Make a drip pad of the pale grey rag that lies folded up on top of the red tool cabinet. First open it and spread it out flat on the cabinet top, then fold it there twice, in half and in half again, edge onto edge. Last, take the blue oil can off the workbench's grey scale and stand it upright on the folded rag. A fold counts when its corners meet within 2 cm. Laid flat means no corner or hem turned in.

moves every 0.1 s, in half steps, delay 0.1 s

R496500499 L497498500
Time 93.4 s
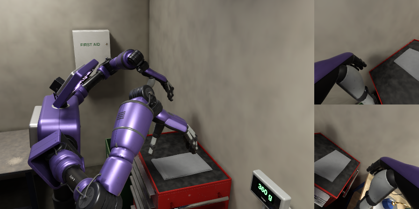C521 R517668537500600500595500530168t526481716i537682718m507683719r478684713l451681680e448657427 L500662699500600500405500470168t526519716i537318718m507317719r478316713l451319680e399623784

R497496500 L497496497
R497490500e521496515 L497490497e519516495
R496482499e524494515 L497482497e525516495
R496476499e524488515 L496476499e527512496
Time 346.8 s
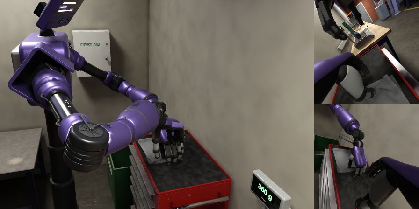C521 R511686572505600507553491584120t527509718i537655720m507655720r478656713l452658691e442600424 L516737623508600495459508591070t526466718i537370720m507370719r478369713l452366691e416646743

L497498495
L497498485
L498498477
L498496475
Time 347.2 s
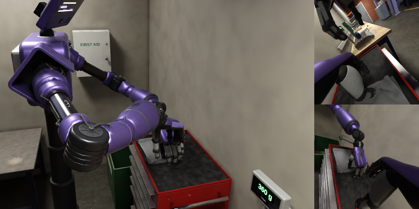C521 R511686572505600507553491584120t527509718i537655720m507655720r478656713l452658691e442600424 L517737620507600495459508591070t526466718i537370720m507370719r478369713l452366691e417646741

L497496476
L497496479
L497498479
L497496476
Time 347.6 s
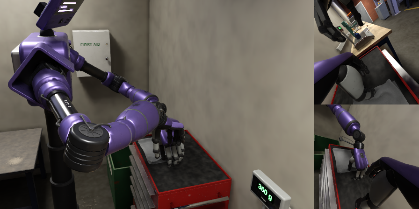C521 R511686572505600507553491584120t527509718i537655720m507655720r478656713l452658691e442600424 L517736616507600495458507591070t526466718i537370720m507370719r478369713l452366691e419647738

L497498482
hold
hold
hold
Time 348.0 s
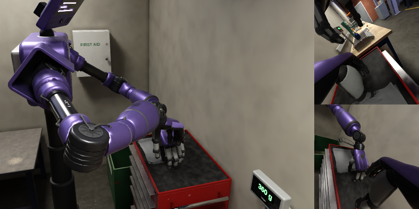C521 R511686572505600507553491584120t527509718i537655720m507655720r478656713l452658691e442600424 L517736613507600496459507591070t526466718i537370720m507370719r478369713l452366691e419647736

hold
L497476495
L500456494
L500446503503500500500
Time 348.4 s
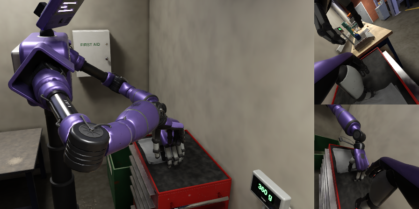C521 R511686572505600507553491584120t527509718i537655720m507655720r478656713l452658691e442600424 L517732613508600495458508591070t526466718i537370720m507370719r478369713l452366691e420645737

L501454517506502502500e524464497
L505472546510506503500
L508490572513508503500
L506500586515508504500
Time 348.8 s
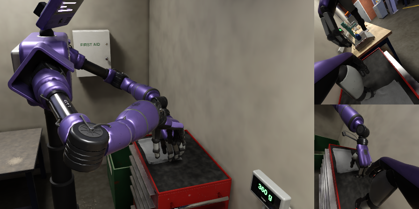C521 R511686572505600507553491584120t527509718i537655720m507655720r478656713l452658691e442600424 L518726622508600502461501592070t526466718i537370720m507370719r478369713l452366691e422638742

L505502588516506503500
L506502583514506502500
L502506575513506503500
L501514561
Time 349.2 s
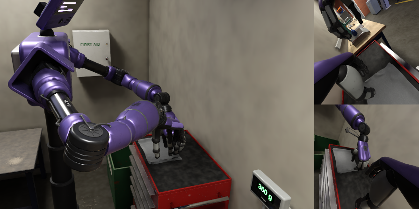C521 R511686572505600507553491584120t527509718i537655720m507655720r478656713l452658691e442600424 L520727641507599511466492594070t526466718i537370720m507370719r478369713l452366691e421635749

L500518547505500504500e504496495
L495524540
L497520534503500500500
L496514520
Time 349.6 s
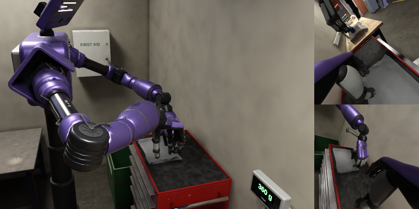C521 R511686572505600507553491584120t527509718i537655720m507655720r478656713l452658691e442600424 L520732650506599512467491594070t526466718i537370720m507370719r478369713l452366691e419635753

L496502507
hold
hold
L507504498497498516500
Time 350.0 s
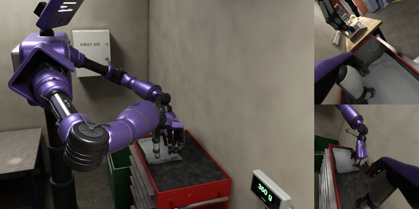C521 R511686572505600507553491584120t527509718i537655720m507655720r478656713l452658691e442600424 L520732651506599513467490594070t526466718i537370720m507370719r478369713l452366691e418635753

L517508496494496529500
L522510490491496529500
L517508483494496523500
L507504482
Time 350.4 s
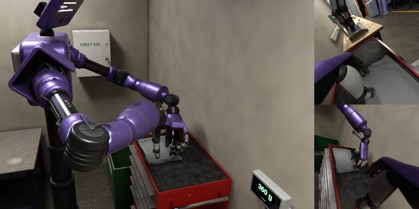C521 R511686572505600507553491584120t527509718i537655720m507655720r478656713l452658691e442600424 L523735649484598506468489594070t526466718i537370720m507370719r478369713l452366691e426635738

L504498480
L502498478
L505498478501498496500
L506498477
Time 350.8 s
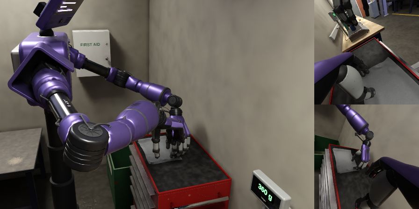C521 R511686572505600507553491584120t527509718i537655720m507655720r478656713l452658691e442600424 L524735645483598507467488594070t526466718i537370720m507370719r478369713l452366691e428635733

L505498475
L504498477
L504496477
L504492477
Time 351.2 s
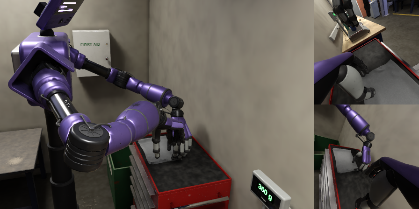C521 R511686572505600507553491584120t527509718i537655720m507655720r478656713l452658691e442600424 L526735639483598506467488594070t526466718i537370720m507370719r478369713l452366691e429635727

L504488477
L502474473e522482456
L500460472
L501452474
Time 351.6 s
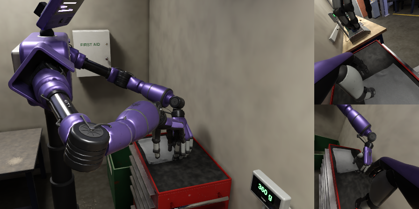C521 R511686572505600507553491584120t527509718i537655720m507655720r478656713l452658691e442600424 L527731634484598507467488594070t526466718i537370720m507370719r478369713l452366691e432632725

L498458477
L500474487
hold
hold
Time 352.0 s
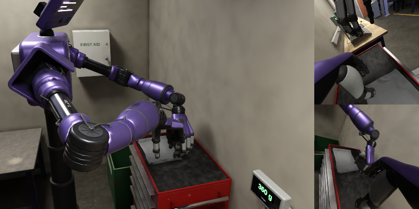C521 R511686572505600507553491584120t527509718i537655720m507655720r478656713l452658691e442600424 L528725631484599507467488594070t526466718i537370720m507370719r478369713l452366691e433629724

L496500502500500500500
L492498501
L467500501502498494500
L439502504503498490500
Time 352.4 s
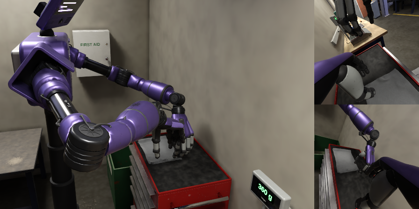C521 R511686572505600507553491584120t527509718i537655720m507655720r478656713l452658691e442600424 L527726631485599507466488593070t526466718i537370720m507370719r478369713l452366691e432630725

L420504506502498488500e470518564
L408506507502498488500
L404508505503498490500
L402510504504498493500
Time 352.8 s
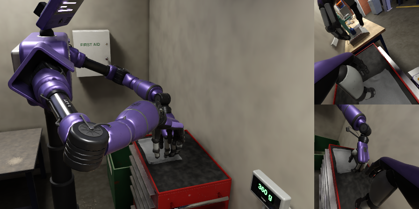C521 R511686572505600508553491584120t527509718i537655720m507655720r478656713l452658691e442600424 L508727632498600509461491592070t526466718i537370720m507370719r478369713l452366691e422633749

L414516503503500497500
L435524500503502503500
L454530495503502505500e499512489
L470530493
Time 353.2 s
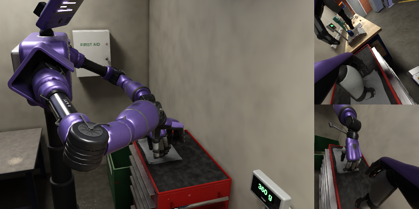C521 R511686572505600507553491584120t527509718i537655720m507655720r478656713l452658691e442600424 L493731633503599510459492591070t526466718i537370720m507370719r478369713l452366691e415638756

L480526493
L483520496
L487514500
L491512498
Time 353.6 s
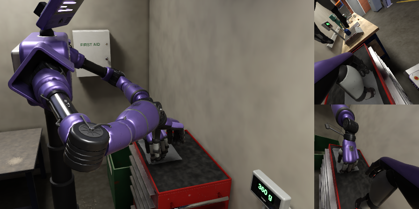C521 R511686572505600507553491584120t527509718i537655720m507655720r478656713l452658691e442600424 L490736632501599511460490591070t526466718i537370720m507370719r478369713l452366691e414640755

L494510498
hold
hold
hold
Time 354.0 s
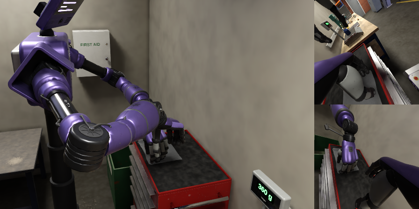C521 R511686572505600507553491584120t527509718i537655720m507655720r478656713l452658691e442600424 L490737632500599511460490591069t526466718i537371719m507370719r478369713l452366691e413641755

R518496460500510497500 L496480499
R537494419498518496500 L494460500i500499500
R545492400498520496500 L494442510500496500500
R542496400498518496500 L488438524497492500500
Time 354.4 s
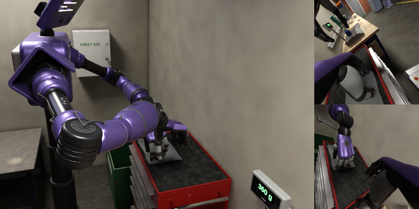C521 R518685558508600506561491578120t527509718i537655720m507655720r478656713l452658691e434594419 L489730633501599511459491591070t526466718i537370720m507370719r478369713l452366691e413638758

R546496405497518495500 L485432545494488500500
R549494408495520496500 L483430567492484501500e469472565
R547492406495520496500 L481428573490484502500
R544494404494520495500 L479430571491484505500
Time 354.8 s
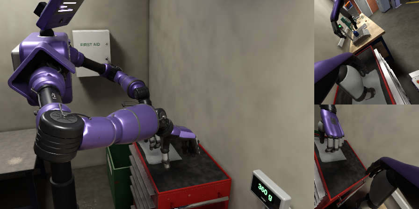C521 R529684538511599504571489569120t527509718i537655720m507655720r478656713l452658691e425584413 L487715645502600504449498586070t526466718i537370719m507370719r478369713l452366691e404633773

R544494404495520493500 L477438574493484505500
R546494405495520493500 L477450583495484503500
R546494405494520495500 L477464593497488503500
R544494407494520495500 L476474600500490503500e445466556
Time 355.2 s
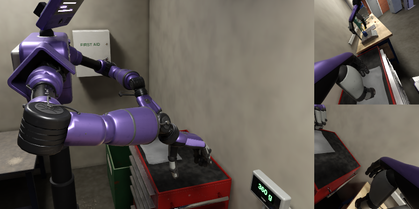C521 R539683516515599500580488558120t527509718i537655720m507655720r478656713l452658691e418577410 L482703662503600498439504579070t526466718i537370719m507370719r478369713l452366691e389629789

R544494407495518493500 L475480602500490503500e443466552
R546494405495518493500 L475480602500490503500e442468548
R544494407495520493500 L472482602500490503500e441468545
R546492408495520493500 L473480603502490501500
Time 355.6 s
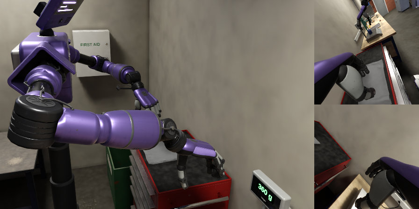C521 R550681495518598496587486547120t527509718i537655720m507655720r478656713l452658691e414573409 L478698684504600496433506574070t526466718i537370719m507370719r478369713l452366691e371621803

R544494407495520493500 L473480603500490503500
R544494407495520493500 L476480603500490503500
R546494405495518493500 L475480602500490503500
R542492413495518493500 L475480602500490503500
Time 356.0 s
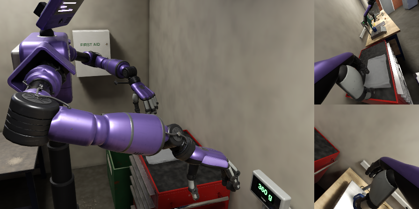C521 R560680474520598492593484534120t527509718i537655720m507655720r478656713l452658691e412571408 L473693706506600495428508569070t526466718i537370719m507370719r478369713l452366691e352613813

R524494447 L475480602500488503500e448464522
R506498484495504496500 L475478604502488501500
L475478604500490500500
L476480597499490502500
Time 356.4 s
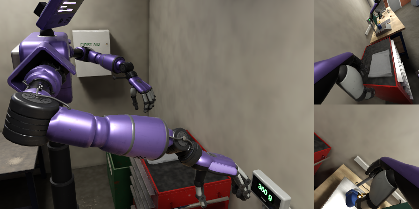C521 R564680467521597490594483530120t527509718i537655720m507655720r478656713l452658691e412571408 L468688728508599494423510563070t526466718i537370719m507370719r478369713l452366691e333604819

L484488562
hold
L498502499
hold
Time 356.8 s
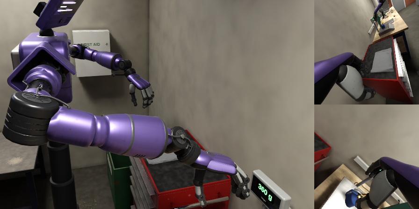C521 R564680468522597488594483530120t527509718i537655720m507655720r478656713l452658691e412571408 L466687736507599493421510561070t526466718i537370719m507370719r478369713l452366691e328601820

hold
hold
R494494500
R496496499 L497498500
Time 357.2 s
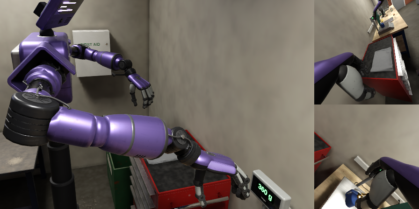C521 R564679468521597489594483530120t527509718i537655720m507655720r478656713l452658691e412571408 L466687736507600494421509561070t526466718i537370719m507370719r478369713l452366691e329601819

hold
hold
hold
R509522474t500503500i500497500m500497500r500497500l500498500
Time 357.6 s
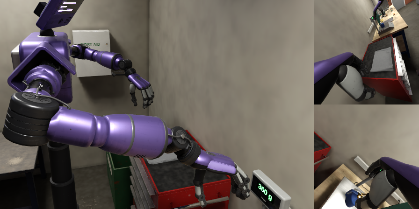C521 R564679468521597489594483530120t527509718i537655720m507655720r478656713l452658691e412571408 L466687737507600494421509561070t526466718i537370719m507370719r478369713l452366691e328601819

R523546451t500504500i500499500m500499499r500494500l500496501
R528562442t500514500i500493500m500496499
R525562448t499505500i500495500m500495500r500495500l499501499
R513558466t499504500r500495500l499503498
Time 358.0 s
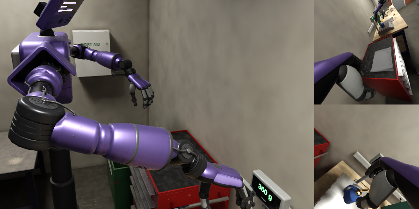C521 R569691457520597489594484530105t527519718i537649720m507651719r478650713l453648693e416576410 L467687736507600494421509561070t526466718i537370719m507370719r478369713l452366691e328601820

R502554486i500496500m500495500l499504498
R497554497t500503500i500498500m500499500l498503497
R497556497t501515499i500492500m500497500
R497560500t500503500i500498500m500499500
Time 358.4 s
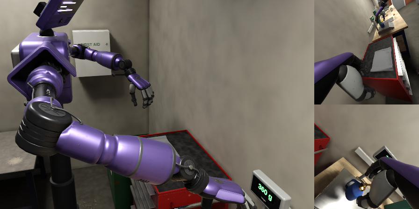C521 R570704455521597489594483530097t526522718i537645720m507647719r478646713l452648692e420581411 L466687737507600494421509561070t526466718i537370719m507370719r478369713l452366691e328601820

R497558500t500496500i501500500m500498500
R494558500i500503500
R494552500
R494534498
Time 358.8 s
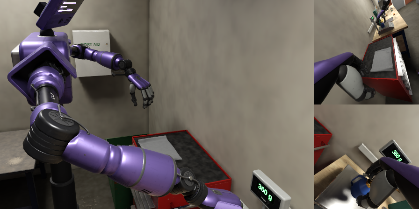C521 R570716455521597489594483530100t526519718i537645720m507646719r478646713l452650691e423587413 L466687737507600494421509561070t526466718i537370719m507370719r478369713l452366691e328601820

hold
hold
hold
Rt500505500i500496500m500496500r500496500l500494500
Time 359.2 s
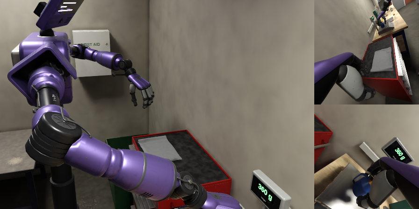C521 R570718455521597489594483530100t526519718i537645720m507646719r478646713l452650691e423588413 L466687737507600494421509561070t526466718i537370719m507370719r478369713l452366691e329601819

Rt500512500i500488500m500488500r500488500l500486500
Rt500512500i500488500m500488500r500488500l500487500
Rt500511500i500488500m500488500r500488500l500487500
Rt500509500i500488500m500488500r500488500l500494500
